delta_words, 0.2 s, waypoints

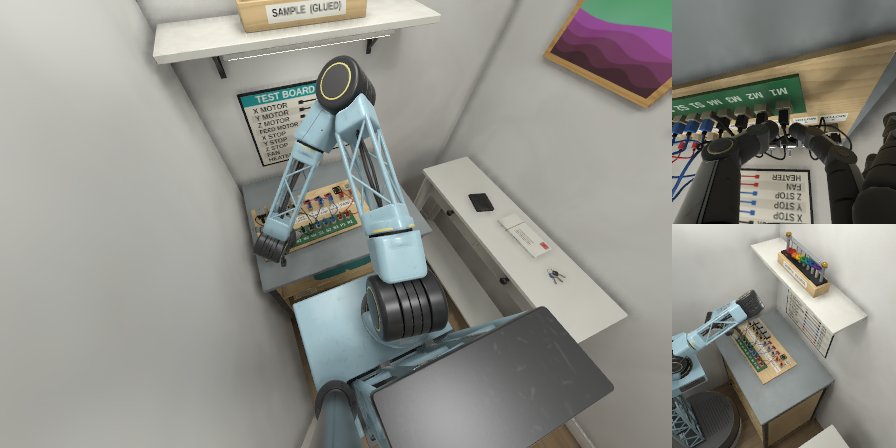R -210 826 476, -6 79 61, -100 0 -9, 13, tips 0 -19 176, 30 124 157, 0 17 178, -30 124 157. Base. Camera 900, 0 84 54, 100 0 0

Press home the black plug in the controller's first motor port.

R up 2 near 2 cw 1 close 1t500501500i500499501m500500500r500500500 B500500500
